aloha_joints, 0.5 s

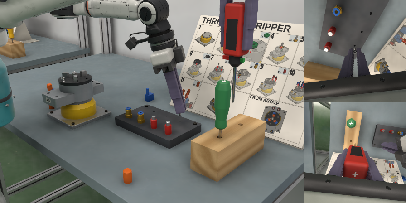R joints 105 37 -85 60 93 -108 10, 569 -314 257, 0 -1 -100, -25 97 -1, 42. L joints 84 -13 -89 54 77 -75 24, 532 -159 63, 19 -18 -97, 69 73 0, 10. Torso joints 380. Base. Camera 53 -853 414, 46 81 -37, 86 -50 -3
[1.462, -0.220, -1.550, 0.946, 1.351, -1.306, 0.425, 0.08, 1.831, 0.647, -1.487, 1.053, 1.631, -1.884, 0.168, 0.33, 0.380, 0.000, 0.000, 0.000]

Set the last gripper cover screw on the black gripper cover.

[1.548, -0.149, -1.475, 1.083, 1.386, -1.414, 0.467, 0.00, 1.833, 0.646, -1.487, 1.052, 1.631, -1.886, 0.169, 0.25, 0.380, 0.000, 0.000, 0.000]
